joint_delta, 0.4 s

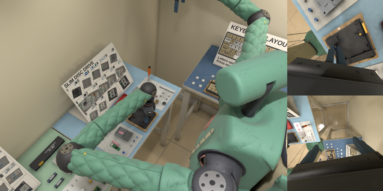R joints -27 87 54 105 95 -116 14, 543 -718 1226, 0 0 -100, 0 -100 0, 110. L joints 77 11 -99 115 -100 97 -35, 482 -140 838, -5 23 -97, 61 -76 -21, 8. Torso joints 672. Camera 173 535 1978, 27 -57 -78, -90 -44 0

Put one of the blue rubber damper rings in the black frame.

L499500498499498499499499
